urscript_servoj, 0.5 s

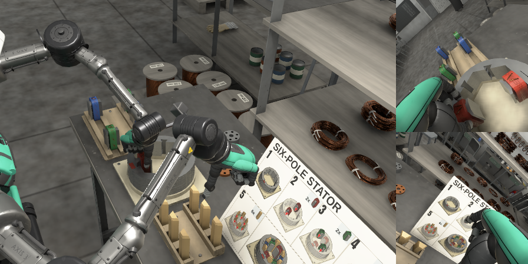R joints 94 74 -65 106 76 -79 31, 535 -338 1075, 0 0 -100, 100 0 0, 72, tips 15 -12 123, 15 106 124, 6 44 75, -10 40 66, -21 39 59. L joints 111 -1 -113 80 97 -105 165, 467 0 902, 3 -1 -100, -1 -100 1, 20, tips 14 -23 124, 15 -71 125, 6 -45 63, -10 -43 56, -22 -41 51. Torso joints 230. Camera 132 -879 1742, 39 68 -62, 88 -47 4
servoj([1.6473, 1.2919, -1.1371, 1.8533, 1.3231, -1.3796, 0.5389]) # right
rq_move(64) # right
set_thumb([0.015, -0.012, 0.123]) # right
set_index([0.015, 0.106, 0.124]) # right
set_middle([0.006, 0.044, 0.075]) # right
set_ring([-0.010, 0.040, 0.066]) # right
set_little([-0.021, 0.039, 0.059]) # right
servoj([1.9438, -0.0154, -1.9797, 1.3957, 1.7004, -1.8322, 2.8870]) # left
rq_move(201) # left
set_thumb([0.014, -0.023, 0.124]) # left
set_index([0.015, -0.071, 0.125]) # left
set_middle([0.006, -0.045, 0.063]) # left
set_ring([-0.010, -0.043, 0.056]) # left
set_little([-0.022, -0.041, 0.051]) # left
set_torso([0.230])

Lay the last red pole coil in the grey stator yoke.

servoj([1.6472, 1.2929, -1.1370, 1.8546, 1.3234, -1.3795, 0.5393]) # right
rq_move(65) # right
set_index([0.016, 0.106, 0.124]) # right
set_middle([0.006, 0.043, 0.075]) # right
servoj([1.9118, -0.0211, -1.9946, 1.3927, 1.6793, -1.8106, 2.9010]) # left
rq_move(240) # left
set_thumb([0.014, -0.029, 0.123]) # left
set_index([0.016, -0.064, 0.124]) # left
set_ring([-0.011, -0.043, 0.055]) # left
set_little([-0.021, -0.041, 0.052]) # left
